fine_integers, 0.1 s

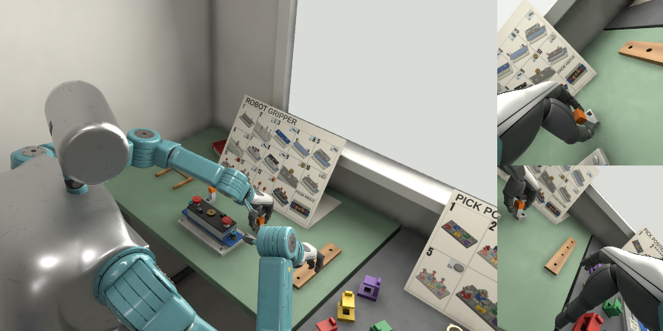R 488 -255 108, 0 0 -100, 100 0 0, 96, tips 15 -12 123, 21 106 124, 4 106 125. L 605 2 41, 0 0 -100, -100 -5 0, 18, tips 16 -23 124, 15 -69 125, 7 -44 74. Base. Camera -133 -734 970, 56 60 -57, 75 -67 3
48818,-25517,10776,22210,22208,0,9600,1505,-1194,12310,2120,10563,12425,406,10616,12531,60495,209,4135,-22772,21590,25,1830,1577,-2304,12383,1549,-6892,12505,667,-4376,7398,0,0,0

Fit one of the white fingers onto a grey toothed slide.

48793,-25534,10781,22208,22209,4,9600,1501,-1189,12311,2123,10560,12426,403,10614,12531,60466,199,4131,-22771,21601,24,1517,1468,-2459,12420,1513,-6779,12529,566,-4377,7418,-13,-5,-1
